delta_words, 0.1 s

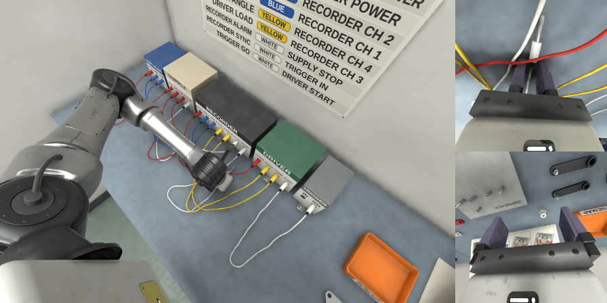R 437 552 -280, 0 100 0, -64 0 76, 94. L -24 669 241, 14 98 17, 79 0 -62, 22. Base. Head 50 62. Camera 1509, 0 88 47, 100 0 0

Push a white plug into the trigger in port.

R right 0 L right 5 down 1 away 6 B500500500
